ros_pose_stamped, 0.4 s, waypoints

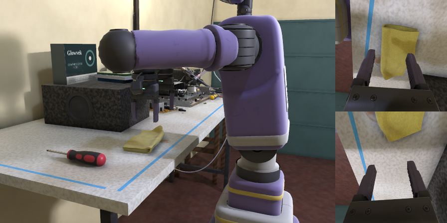R 330 -77 101, 0 0 -100, 99 15 0, 50. L 303 104 102, -1 0 -100, 99 15 -1, 50. Camera -61 814 298, 38 -90 -22, -92 -39 0
right_pose: {position: {x: 0.3297, y: -0.0768, z: 0.1010}, orientation: {x: 0.654, y: 0.757, z: 0.000, w: 0.001}}
right_gripper: {position: 0.0503}
left_pose: {position: {x: 0.3033, y: 0.1040, z: 0.1016}, orientation: {x: -0.652, y: -0.758, z: 0.001, w: 0.003}}
left_gripper: {position: 0.0500}

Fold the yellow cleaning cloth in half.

right_pose: {position: {x: 0.3307, y: -0.0931, z: 0.1011}, orientation: {x: 0.654, y: 0.757, z: 0.000, w: 0.001}}
left_pose: {position: {x: 0.3143, y: 0.0816, z: 0.0972}, orientation: {x: -0.488, y: -0.873, z: -0.001, w: 0.000}}
